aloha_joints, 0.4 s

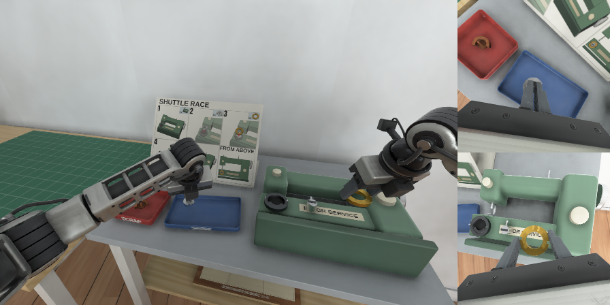R joints 66 43 -54 99 -118 88 27, 548 -202 181, 42 13 -90, 30 -95 0, 56. L joints 57 30 -55 85 -145 93 68, 577 216 77, 38 20 -90, 46 -89 0, 5. Torso joints 380. Camera 129 16 498, 85 16 -50, 18 -98 0
[0.987, 0.520, -0.969, 1.484, -2.524, 1.617, 1.181, 0.04, 1.150, 0.755, -0.937, 1.722, -2.054, 1.537, 0.477, 0.51, 0.380]

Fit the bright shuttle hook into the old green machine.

[0.998, 0.520, -0.972, 1.503, -2.506, 1.615, 1.140, 0.00, 1.150, 0.756, -0.937, 1.723, -2.053, 1.537, 0.477, 0.42, 0.380]
